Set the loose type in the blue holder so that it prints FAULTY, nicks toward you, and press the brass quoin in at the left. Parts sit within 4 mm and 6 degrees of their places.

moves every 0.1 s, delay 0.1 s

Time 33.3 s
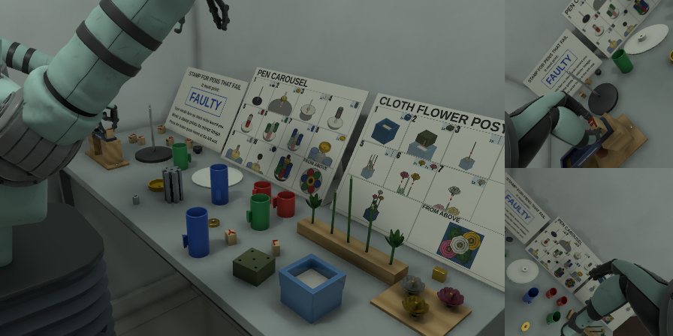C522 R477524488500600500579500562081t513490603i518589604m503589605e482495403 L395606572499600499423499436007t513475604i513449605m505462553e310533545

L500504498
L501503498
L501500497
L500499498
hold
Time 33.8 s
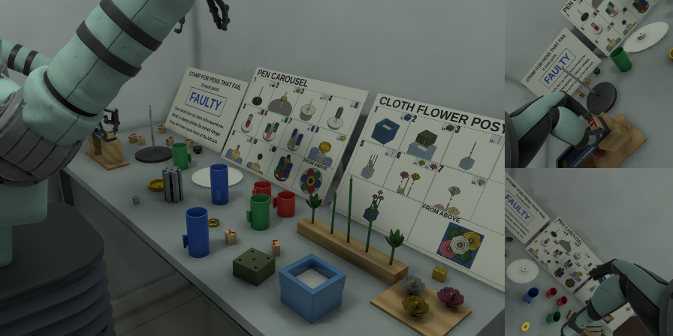C522 R477524488500600500579500562081t513490603i518589604m503589605e482495403 L396608572499600499423499436008t513475604i513448605m505462553e311533546

hold
L500499498500499500500t502492498i501507498
L500498498t500497499i500503499
Lt500501500i500501500
Lt500501500i500499500
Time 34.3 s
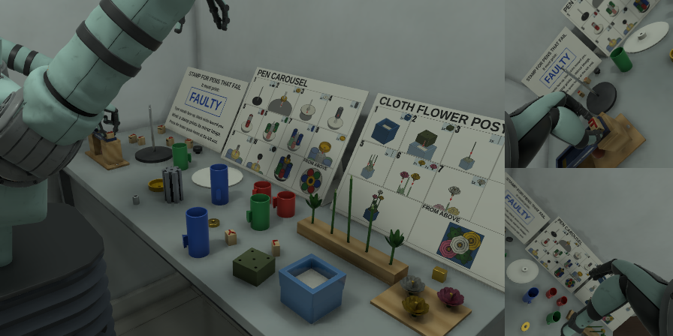C522 R477524488500600500579500562081t513490603i518589604m503589605e482495403 L396608572499600499424499435010t513476604i513447605m505462553e311533546

Lt500501500
L499497498t500502500i500499500
L499492499t500505500i500495500m500500501
L500487500t500509500i500490500m500499503
L502482506501499500500t500507500m500501505
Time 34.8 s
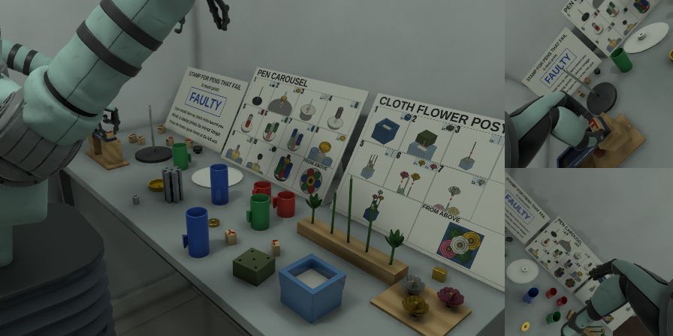C522 R477524488500600500579500562081t513490603i518589604m503589605e482495403 L395606572499600499424499435016t512480604i513443605m505462553e310533545

L505479515501497500500i500495500m500500505
L510484530500494500500m500500505
L514491543500491500500m500501504
L515497548500489500500m500501503
L515498549501489500500m500501502
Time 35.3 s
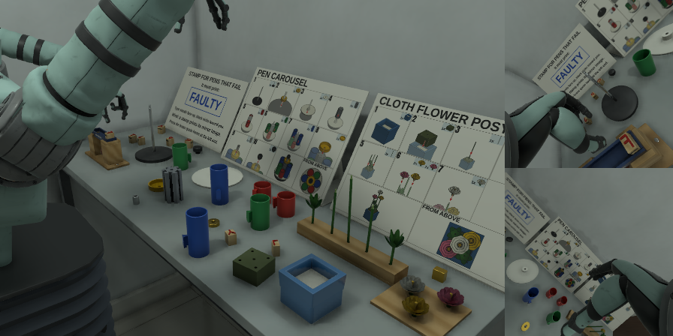C522 R477524488500600500579500562081t513490603i518589604m503589605e482495403 L400599588499600499431498427025t512486604i513436605m505463561e318532551

L515499549502489499500e534495518
L514500548502489499500m500500501e538496518
L514500548502489500500
L515504548502489500500
L515507549502490500500
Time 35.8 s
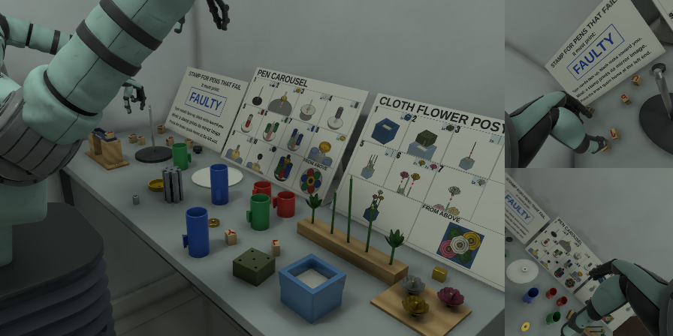C522 R477524488500600500579500562081t513490603i518589604m503589605e482495403 L409600615500600499447499415024t512486604i513436605m505463562e338531561

L514510548501490500500
L514515546502490500500
L513520542502490500500
L509525531502492500500
L506528520502495500500
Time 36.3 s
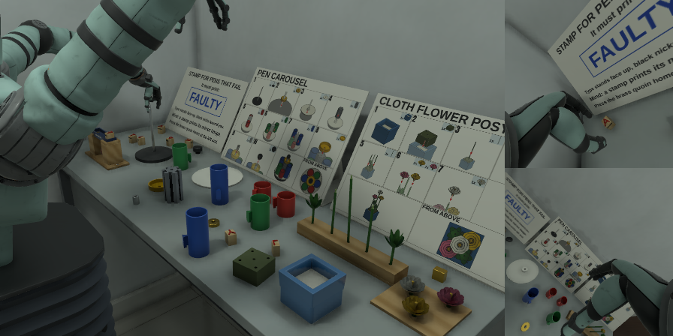C522 R477524488500600500579500562081t513490603i518589604m503589605e482495403 L417609640500600498464498407024t512486604i513436605m505463562e362543566

L502524510
L500516502
L499507499502500500500
L499501498
hold
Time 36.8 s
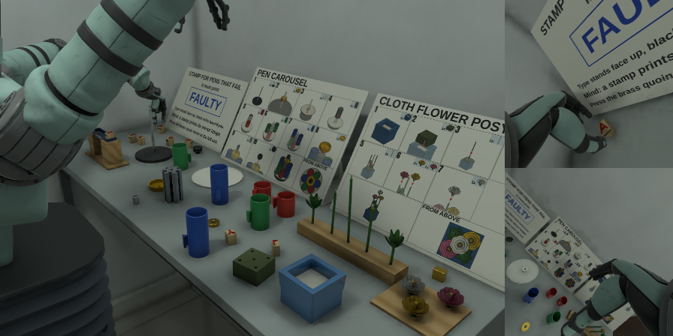C522 R477524488500600500579500562081t513490603i518589604m503589605e482495403 L417619644500600500466500406025t512486604i513436605m505463562e367550566

L500498498
hold
L501501499
L501504500500499500500
L501507500
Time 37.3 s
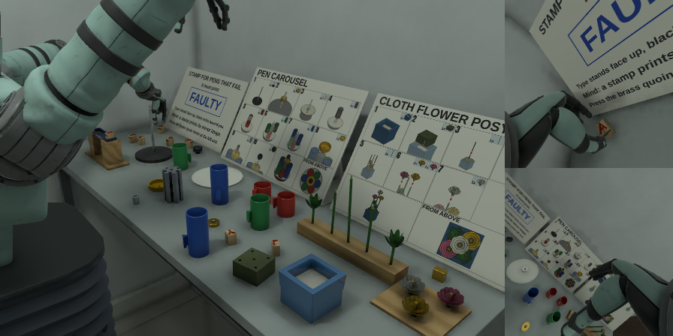C522 R477524488500600500579500562081t513490603i518589604m503589605e482495403 L418621644500600500467500406025t512486604i513436605m505463562e368552566

L501509499500499500500
L501509499
L500508498
L499505498501500500500
L500502498
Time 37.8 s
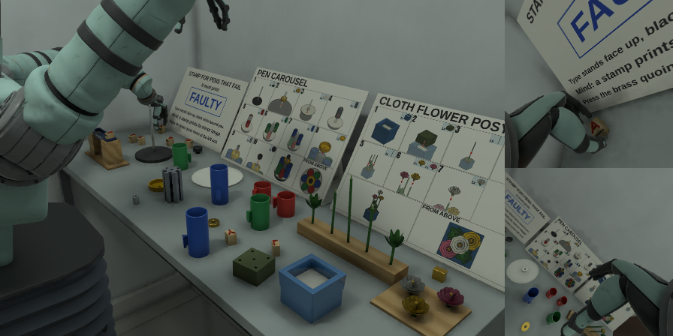C522 R477524488500600500579500562081t513490603i518589604m503589605e482495403 L418626645500600500468500405025t512486604i513436605m505463562e370556566

hold
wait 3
L499498497
L499497496
hold
hold
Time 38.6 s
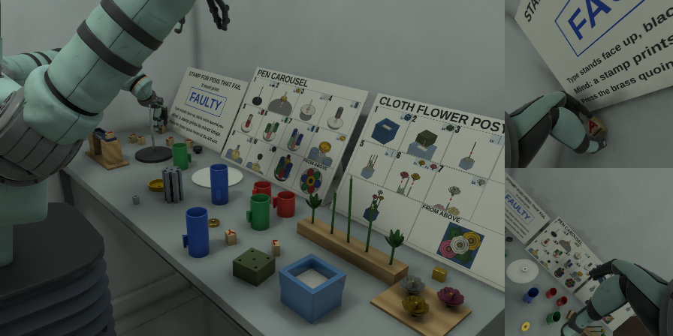C522 R477524488500600500579500562081t513490603i518589604m503589605e482495403 L418626644500600500468500405025t512486604i513436605m505463562e370556566

hold
Lt500495500i500505500
L499498498500499500500
Lt500495500i500506500
Lt500496500i500506500
Lt500496500i500506500
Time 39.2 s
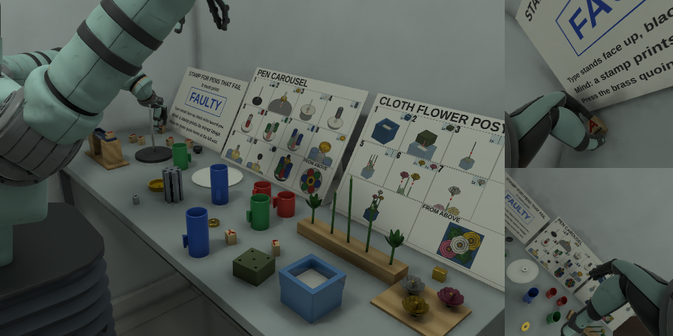C522 R477524488500600500579500562081t513490603i518589604m503589605e482495403 L418626645500600500469500405016t513481605i513442606m505463562e370556566

Lt500496500i500506500
Lt500496500i500506500
Lt500495500i500506500
Lt500497499i500504499
L500497497t501493498i501507497m500500498
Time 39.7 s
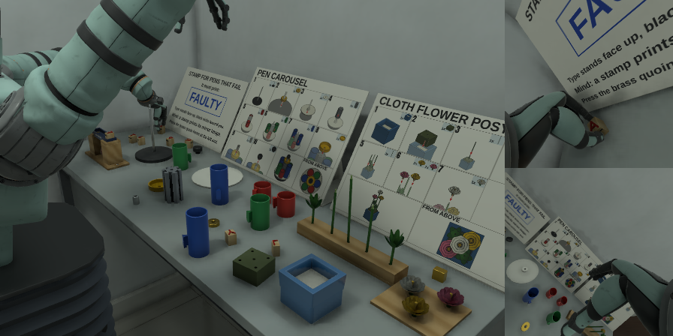C522 R477524488500600500579500562081t513490603i518589604m503589605e482495403 L418626644500600500469500405011t512478605i513447606m505463562e370556566

L500492497t501489497i502511496m500500497
L499485497500501500500
L498475496t501488497i502511497m500500497
L497466492500502500500m500500497
L493459482500504500500
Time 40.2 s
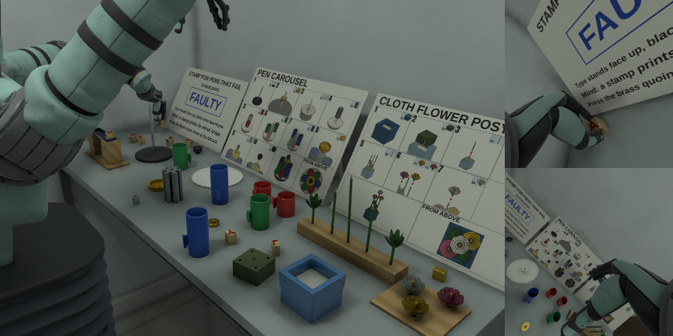C522 R477524488500600500579500562081t513490603i518589604m503589605e482495403 L418617643500600500467500406010t513478604i513448606m505463558e366548566

L489457471500506500500m500500497
L485462462500508500500
L483470456499510500500
L482478452499510500500m500500498
L481483450499511500500
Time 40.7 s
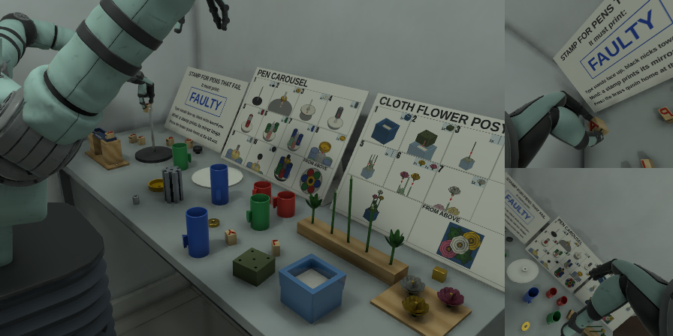C522 R477524488500600500579500562081t513490603i518589604m503589605e482495403 L410600623500600502453502412010t513477604i513448606m505463555e341532561

L480488449498512500500
L480491448498512500500m500499498
L480493448499512500500
L480496448499512501500
L480498448499512501500
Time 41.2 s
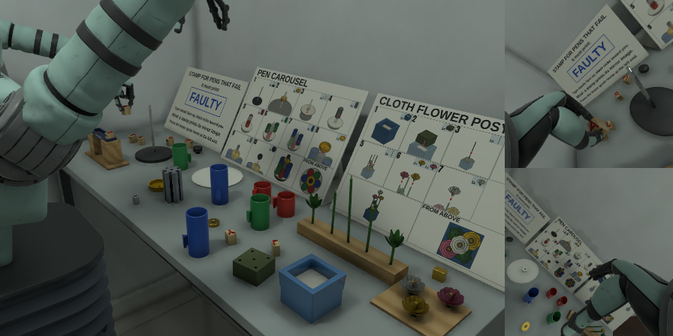C522 R477524488500600500579500562081t513490603i518589604m503589605e482495403 L399596596500600502435502424010t513477604i513448606m505462553e317532551

L481501449498512500500e468509477
L483506456498510500500e474510480
L487510466499508500500
L493513481499505501500
L497514493
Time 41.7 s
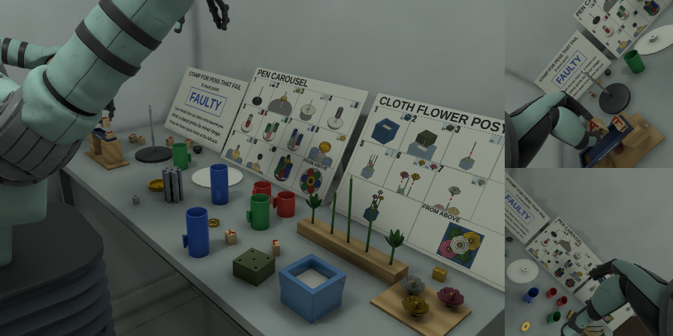C522 R477524488500600500579500562081t513490603i518589604m503589605e482495403 L391600577500600501424501435010t513477604i513448606m505462553e305535541

L500508498
hold
hold
L499498498
hold
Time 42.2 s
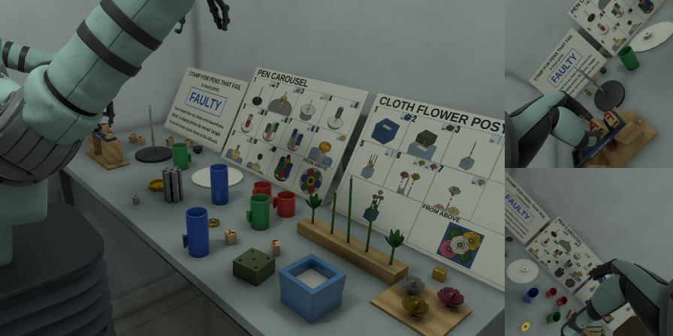C522 R477524488500600500579500562081t513490603i518589604m503589605e482495403 L391603576500600500423500436010t513477604i513448606m505462553e306535542

hold
hold
hold
L500498499
L500499500
hold
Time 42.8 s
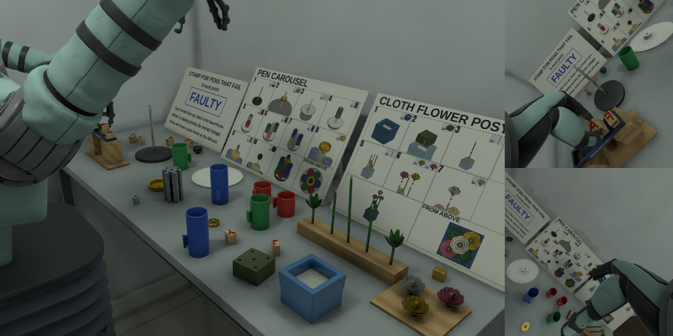C522 R477524488500600500579500562081t513490603i518589604m503589605e482495403 L391603577500600500423500436010t513477604i513448606m505462553e306535542

hold
hold
L502499498500498500500
L504500497500497499500
L503501498
L501501498
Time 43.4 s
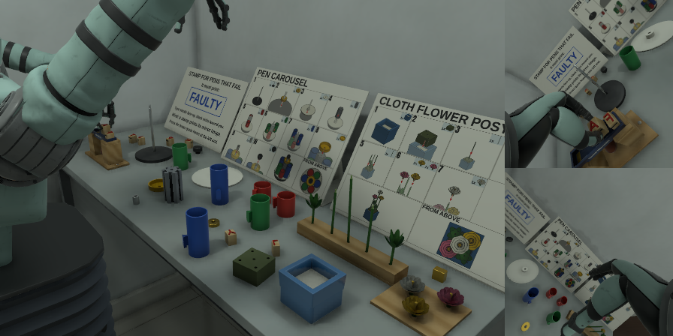C522 R477524488500600500579500562081t513490603i518589604m503589605e482495403 L393604576501600500425501434010t513477604i513448606m505462553e307535543

L500501498
L500501499
L500501499
L500502499
L500504498
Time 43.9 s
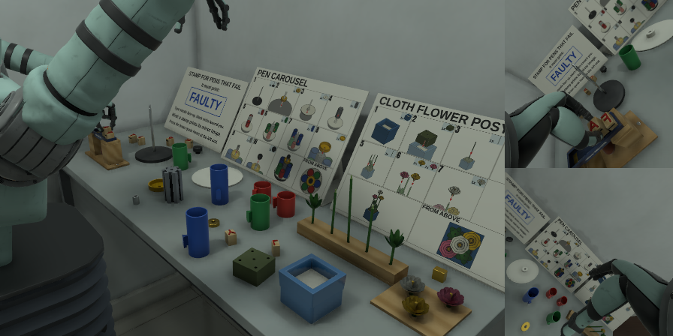C522 R477524488500600500579500562081t513490603i518589604m503589605e482495403 L393606576501600500425501434010t513478604i513448606m505462553e308534544

L500505498
L501502497
L502499496
L501499497
hold
